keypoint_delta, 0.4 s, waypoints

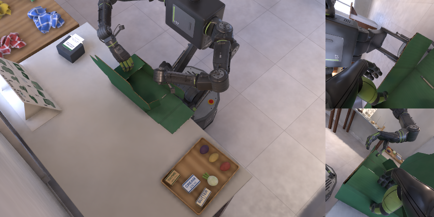R -183 1622 1218, 12 99 -12, 71 -17 -68, 54, tips 15 8 124, 22 79 125, 4 76 123, -12 76 122, -28 77 110. L 15 1623 1152, -37 87 33, -70 -3 -71, 45, tips 15 -17 125, 21 -77 126, 4 -77 126, -13 -78 122, -28 -80 110. Base. Camera 2506, 1 87 50, 100 -1 0

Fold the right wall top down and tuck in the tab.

R505515497497498504491504509t500506500i500502501m499502502r500500500l500500500 L506473477505507475491501497t500501500i500499500m500498499r500499500l500499500 B500500500
